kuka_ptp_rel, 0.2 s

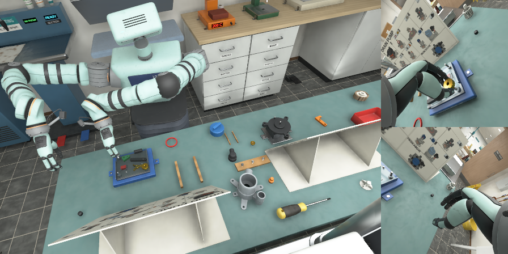R joints 119 100 -94 116 -109 67 -162, 528 -319 154, 0 0 -100, 99 17 0, 35, tips 12 16 105, 18 63 105, 3 63 106. L joints 126 7 -86 81 118 -119 161, 460 -156 80, 0 1 -100, -92 -38 -1, 16, tips 13 -24 104, 17 -55 105, 3 -50 105. Torso joints 155. Base. Camera 973 164 738, -67 0 -74, 9 99 -8

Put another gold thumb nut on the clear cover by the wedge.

R: PTP_REL {A1 0.01, A2 0.23, A3 0.01, A4 0.13, A5 0.06, A6 -0.04, A7 -0.07}
R: GRIP(35.0)
L: PTP_REL {A1 -0.60, A2 -0.57, A3 -0.57, A4 -0.06, A5 -0.86, A6 0.60, A7 0.23}
L: GRIP(1.0)
L: SET_thumb({thumb_x -1.5, thumb_y 2.3, thumb_z 1.1})
